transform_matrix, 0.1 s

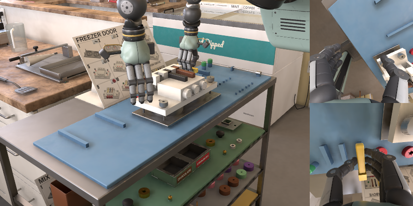R 613 -241 78, 0 7 -100, -1 100 7, 14, tips 0 -17 144, 23 14 146, 0 14 146, -23 14 146. L 404 300 203, 0 0 -100, 82 -58 1, 98, tips 0 59 145, 23 -58 147, 0 -57 147, -23 -58 147. Base. Camera -231 930 566, 61 -67 -42, -75 -66 -4
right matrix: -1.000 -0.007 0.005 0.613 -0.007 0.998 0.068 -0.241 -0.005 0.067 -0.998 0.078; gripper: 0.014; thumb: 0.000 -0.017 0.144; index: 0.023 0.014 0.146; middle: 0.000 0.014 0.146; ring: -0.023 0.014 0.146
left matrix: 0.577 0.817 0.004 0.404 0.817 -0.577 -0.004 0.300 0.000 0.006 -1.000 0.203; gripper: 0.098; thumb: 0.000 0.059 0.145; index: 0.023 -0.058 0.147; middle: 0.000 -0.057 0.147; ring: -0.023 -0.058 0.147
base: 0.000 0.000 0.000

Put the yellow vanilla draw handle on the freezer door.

right matrix: -1.000 -0.006 0.003 0.614 -0.006 0.998 0.067 -0.242 -0.003 0.067 -0.998 0.128; gripper: 0.000; thumb: 0.000 -0.006 0.140; index: 0.023 0.007 0.144; middle: 0.000 0.010 0.144; ring: -0.023 0.007 0.144
left matrix: 0.577 0.817 0.005 0.403 0.817 -0.577 -0.004 0.301 0.000 0.006 -1.000 0.203; gripper: 0.099; middle: 0.000 -0.058 0.147
